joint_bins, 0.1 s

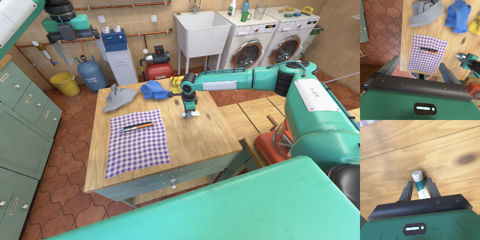R joints 83 39 -103 93 83 -73 -30, 609 -206 838, 0 0 -100, 100 -8 0, 40. L joints 93 26 -66 76 86 -115 50, 674 162 1181, 0 0 -100, 0 -100 0, 110. Torso joints 645. Base. Camera 129 -22 1429, 59 -17 -78, -28 -96 0

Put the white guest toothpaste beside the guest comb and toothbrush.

128 128 128 129 127 128 129 93 128 128 128 128 128 128 128 255 128 128 128 128
